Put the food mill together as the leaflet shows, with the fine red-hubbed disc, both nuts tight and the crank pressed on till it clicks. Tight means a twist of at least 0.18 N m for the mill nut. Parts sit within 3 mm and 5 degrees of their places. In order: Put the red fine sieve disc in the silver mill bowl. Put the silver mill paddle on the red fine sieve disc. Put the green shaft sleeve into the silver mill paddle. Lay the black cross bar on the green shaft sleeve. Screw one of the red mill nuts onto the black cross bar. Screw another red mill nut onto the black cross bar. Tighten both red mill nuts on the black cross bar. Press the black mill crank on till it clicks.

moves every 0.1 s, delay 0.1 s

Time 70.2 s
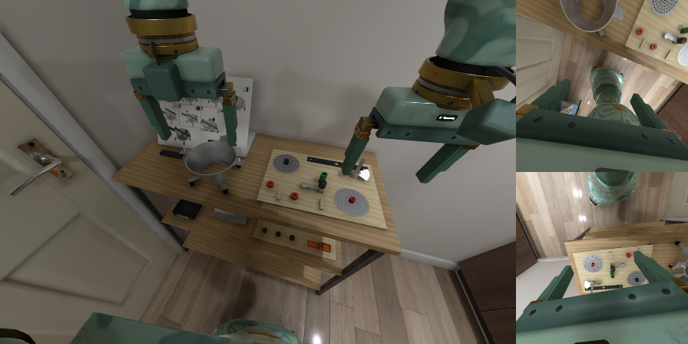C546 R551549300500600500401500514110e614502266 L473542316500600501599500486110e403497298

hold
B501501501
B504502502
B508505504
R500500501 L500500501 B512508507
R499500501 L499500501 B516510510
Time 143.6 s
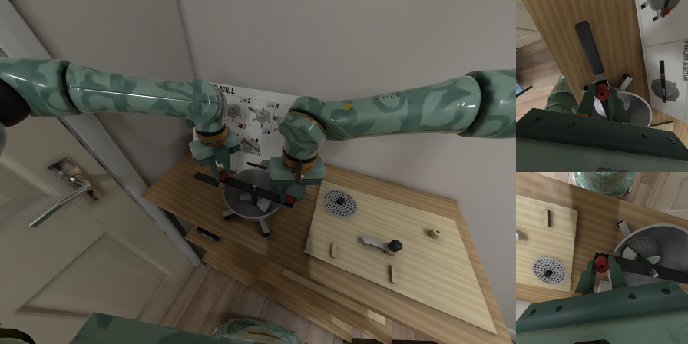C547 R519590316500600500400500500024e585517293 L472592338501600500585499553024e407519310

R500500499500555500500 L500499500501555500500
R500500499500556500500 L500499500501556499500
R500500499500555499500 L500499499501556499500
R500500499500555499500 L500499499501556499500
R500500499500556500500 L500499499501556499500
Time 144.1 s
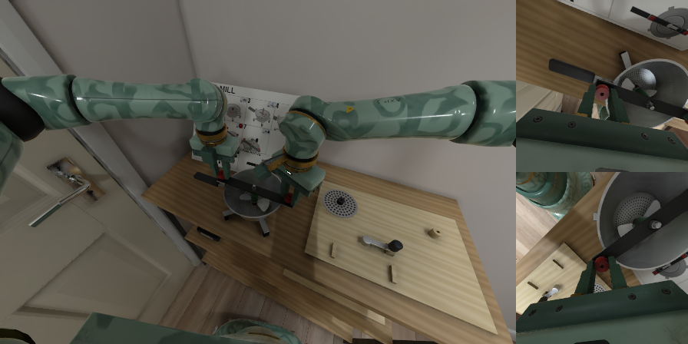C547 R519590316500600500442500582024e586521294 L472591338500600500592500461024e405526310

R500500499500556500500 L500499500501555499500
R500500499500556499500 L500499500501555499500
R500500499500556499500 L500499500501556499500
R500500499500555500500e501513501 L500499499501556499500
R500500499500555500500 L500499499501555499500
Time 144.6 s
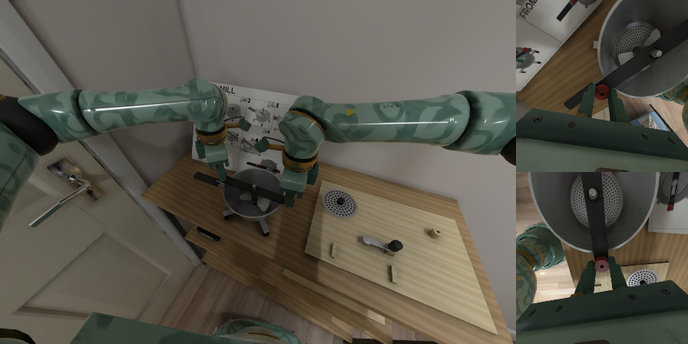C547 R519590316500600500538500592024e587525294 L472591338500600500517500401024e405534310

R500500498500556499500 L501499499502555499500
R500500498500556499500 L501499500502556499500
R500500499500556499500 L500499500502556500500
R500500499500556499500 L500499500501556500500
R500500499500555499500e501516500 L500499499501555499500
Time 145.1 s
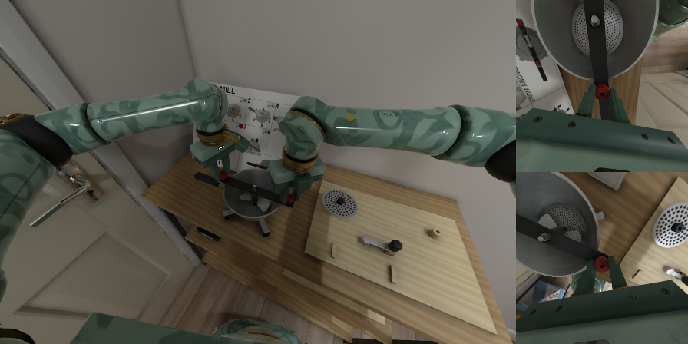C547 R519590316500600500599500517024e588532295 L472592338500600500426500433024e405541310

R500500499500555499500 L500499499502555499500
R500501499500556499500 L500499499502556499500
R500501498500556499500 L500499500501556499500
R500501498500555499500 L500499500501556500500e504518498
R500501498500555499500 L499499500501555499500
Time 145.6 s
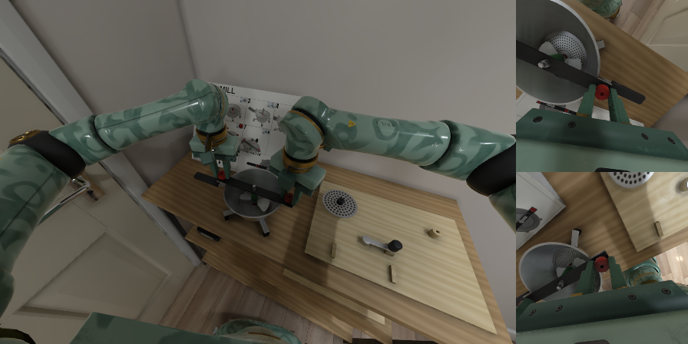C547 R519590317500600500567500426024e588540295 L472592338500600500404500527024e406548310

R500501499499556499500 L499499499501555499500
R500501499499556499500 L499498499501556500500
R500501498500555499500 L499498500501556500500
R500500498500543499500 L500498500501543500500
R500501498499522500500 L500498500501522500500
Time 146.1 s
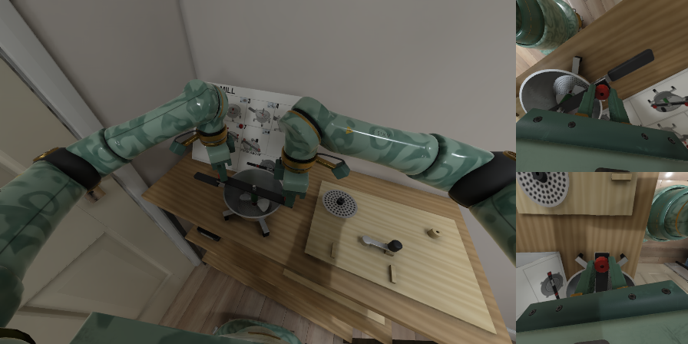C547 R519590317500600500473500404024e586547294 L472592338500600500472501596024e409557309

hold
R500500498500501500500
hold
L499498500
hold
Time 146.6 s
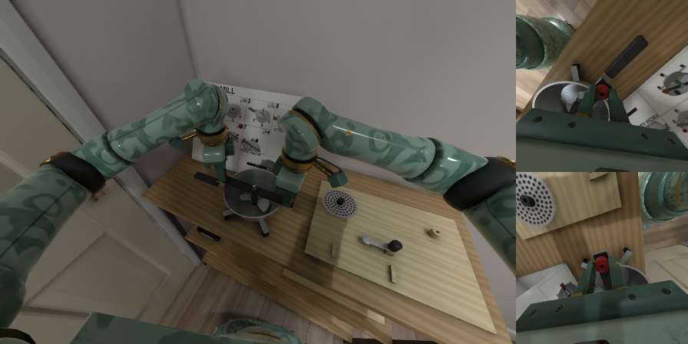C547 R519590317500600500454500411024e586549294 L472592338500600499491501600024e409558309

R500500499500499500510 L499498500501499500510
hold
R500500499
hold
R500500500500488500500 L501500499500488500500e500500500
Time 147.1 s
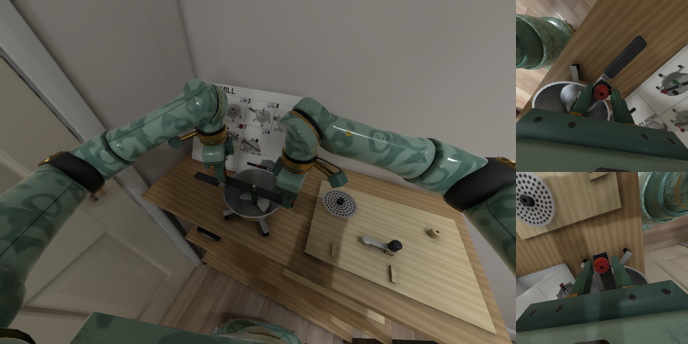C547 R519591317500600500455500411034e586549294 L472592339500600500491500600034e409558309

R500499500500466500500 L500500499500467500500
R500499499500450500500 L500500499499451500500
R500499499500445500500e503487501 L500500499499445500500
R500499500499445500500 L500499499499444500500
R500499500499445500500 L500499499499444500500
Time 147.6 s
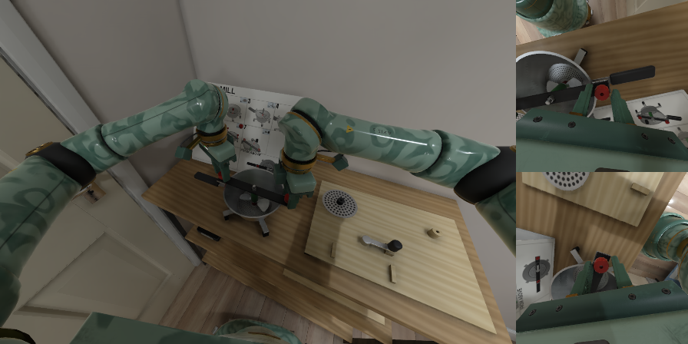C546 R519591316500600500524500403034e587544295 L472592338500600500428500570034e407553310

R500499500500444501500 L500499500500444500500e496487501
R500499499500444501500 L500499499500445500500
R501499499500445501500 L500499499499445500500
R500499500500445500500 L500499499499445499500
R500499500500445500500 L500500499499444500500
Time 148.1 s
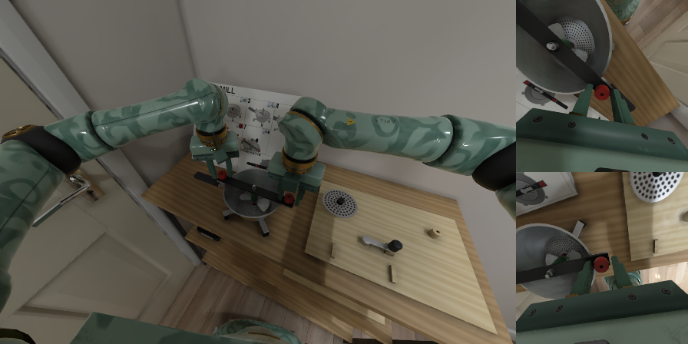C547 R519590316500600500595500468034e588536295 L472592338500600500403500476034e405545310

R500499500500444501500 L500500499499444500500
R500499499500444501500 L500499500499444500500
R500500499500445501500 L500499500499445500500
R500499500500445500500 L500499499499445500500
R500499500500444500500 L500500499499445500500e500489500
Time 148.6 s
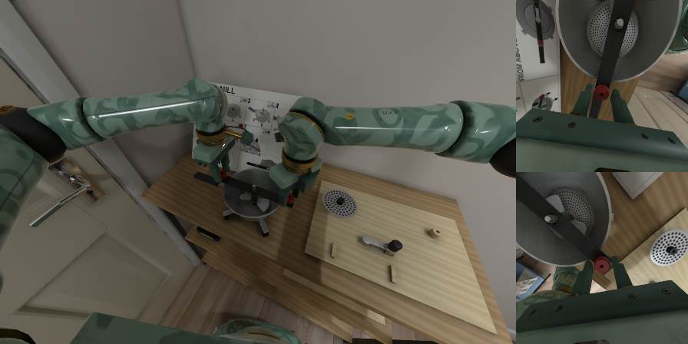C547 R519591316500600500578500563034e587529295 L472592338501600500468500405034e405537310

R500499500500444500500 L500499499499444500500
R500499499499445500500 L500499499499444500500
R500499500499445501500 L500499499499445500500
R500499500500444501500e500494499 L500500499499445500500
R500500500500444500500 L500499500499444500500
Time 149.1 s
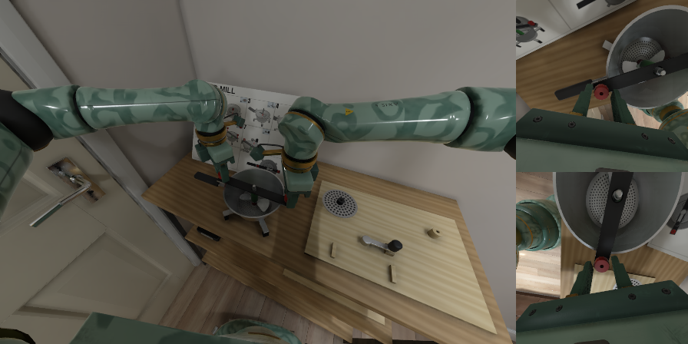C547 R519590317500600499488501599034e586523294 L472592338501600500563500422034e405531310

R500500499500445500500 L500499500499444501500
R500499499500445500500 L500499499499445500500
R500499500500444501500 L500500499499445500500
R500499500499444500500 L500499499499444500500
R500499500500445500500 L500499499499444500500
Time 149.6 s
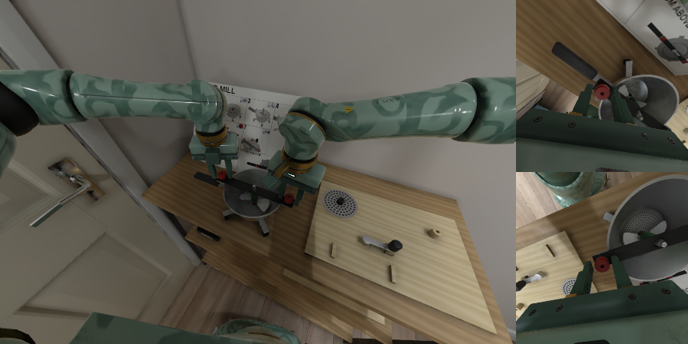C546 R519590317500600500410500543034e585519294 L472592338500600500599500512034e406523310

R500500499500457500500 L500499499500457500500
R500499499500478500500 L500500499500478500500
hold
L500500500
R500500500500500500466 L500499500500501500466
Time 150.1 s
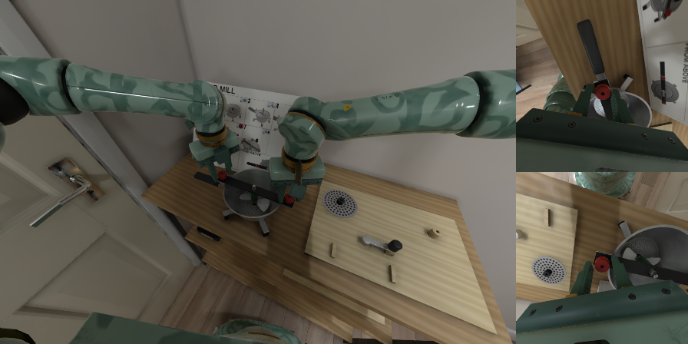C547 R519590316500600500400500494034e584517294 L472592338501600500581499558034e407518309

hold
hold
hold
R501500499500504500500 L500499500500504500500
R501500499500523500500 L500499500500522500500
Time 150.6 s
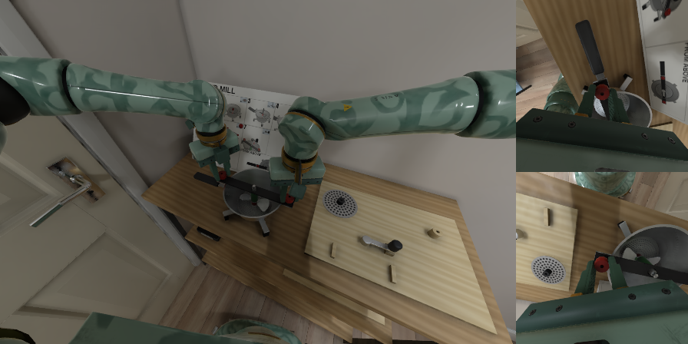C547 R519590317500600500400500495024e584517294 L472592338501600500582500557024e407518310

R501500499500543500500 L500499500501542500500
R500500499500554500500 L500499500501553500500
R500500499500556500500 L500499500501556500500
R500500499500556500500 L500499499502556499500
R500500499500555499500e503510501 L500499499501556499500
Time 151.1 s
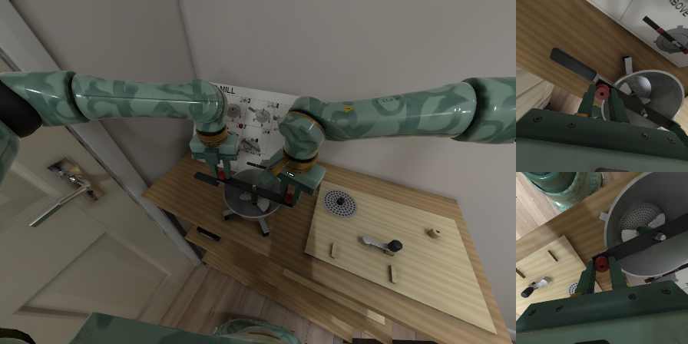C547 R519590317500600500427500569024e585519294 L472592338500600500598500480024e406524310

R500500499500555499500 L500499499501556499500
R500500499500556500500 L501499499501555499500
R500500499500556500500 L501499499501555499500
R500500499500556499500 L501499499501556499500
R500500499500556499500 L501499499501556499500
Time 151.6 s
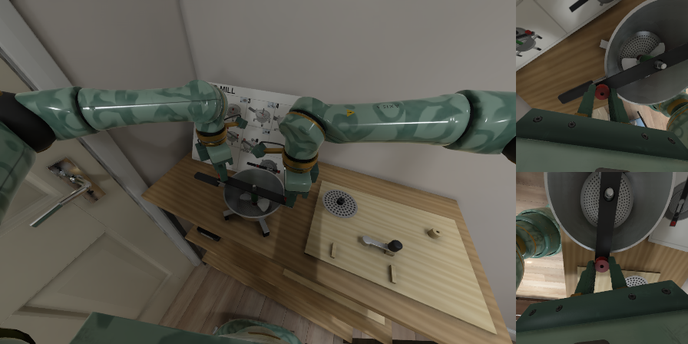C547 R519590316500600500519500598024e587524294 L472592338500600500536500407024e405531310

R500500499500555499500 L501499499501555499500
R500500499501555500500 L501499499501555499500
R500500499501556500500e501515501 L501499499501556499500
R500500499500556499500 L501499499502556499500
R500501499500556499500 L501499499502556499500
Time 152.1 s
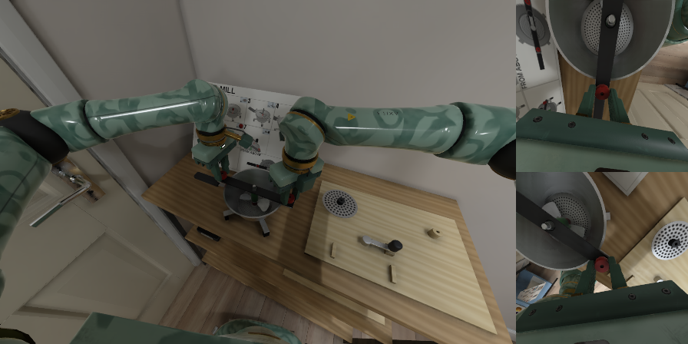C547 R519590316500600500593500536024e588530295 L472592338500600499441500420024e405539310

R500501499500556499500 L500499499501556500500
R500501499500555499500 L500499499501555500500
R500501499500555499500 L500499499501555499500e502518498
R500501498500556499500 L500499499501556499500
R500501498500556499500 L500499499501556499500
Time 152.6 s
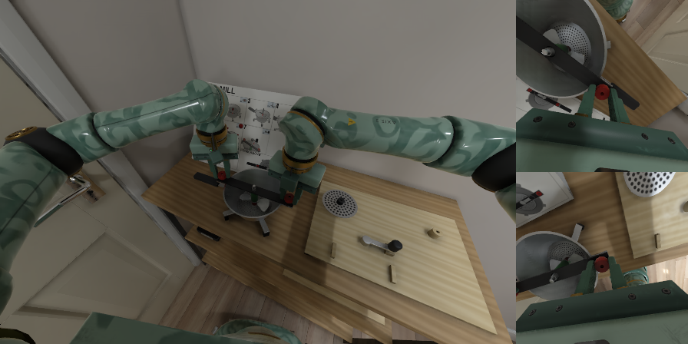C547 R519591317500600500581500441024e588537295 L472592338500600499400500507024e406546310

R500501498499555499500 L500499500501555499500
R500501498499555499500 L500499500501555499500
R500501498500556499500e496518500 L499498500501556499500
R500501498500556499500 L499498500501556499500
R500501498499552499500 L499498500501552500500e506516498
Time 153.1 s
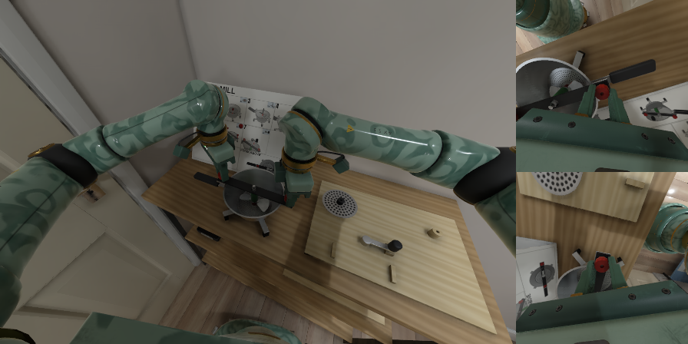C547 R519590317500600500493500400024e587544294 L472592338500600500453500588024e408554309

R500501498499533499500 L499498500501533500500
R501501498500513500500 L499498500501513500500
hold
hold
R501501498499499499510 L499499500501499500510
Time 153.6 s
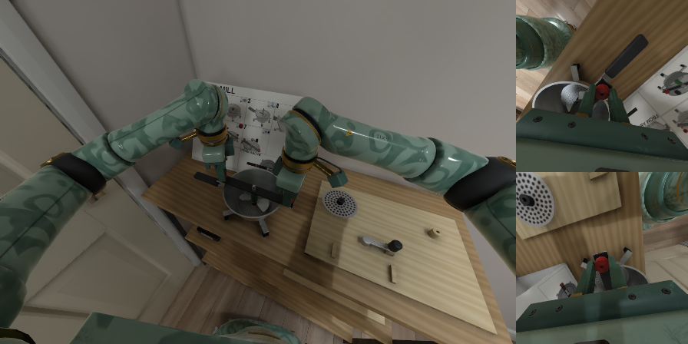C547 R519590317500600500454500411024e586549294 L472592338501600499491501600024e409559309

hold
R500500499
hold
R500499500500496500500 L500499499500496500500
R500500499500478501500 L500499499500478500500
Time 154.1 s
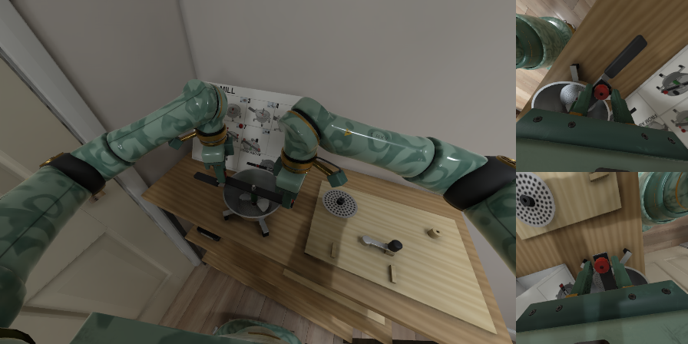C547 R519591316501600499455500411034e586549294 L472592338501600500490500600034e409559309

R500500499500457501500 L500499499499457500500
R500499500500446500500 L500499500499446500500
R500499500500445500500 L500500500499444500500e495486502
R500499500500445501500 L500500499500445500500
R500499500500445501500 L500499499500445500500
